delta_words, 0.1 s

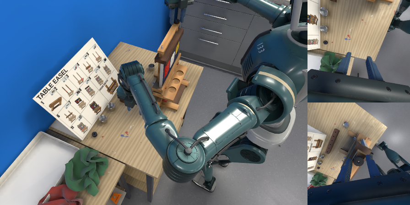R 109 524 809, 0 100 -1, 94 0 35, 37. L -61 662 428, 0 100 0, 92 0 -38, 40. Base. Camera 921, 1 82 57, 100 -1 0

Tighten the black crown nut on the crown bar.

R away 1 ccw 16 L right 0 B500500500
